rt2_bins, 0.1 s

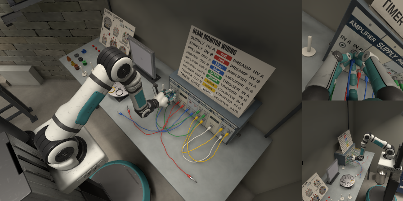R 691 19 143, 95 0 -31, -10 -95 -30, 8, tips 0 -11 146, 11 -4 146, 7 10 146, -7 11 147, -12 -4 147. Base. Camera 186 -435 1064, 34 46 -82, 74 -67 -7

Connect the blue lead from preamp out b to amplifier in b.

0 130 129 128 128 128 128 255 128 126 130 131 127 130 130 130 130 126 130 130 126 127 130 128 128 128
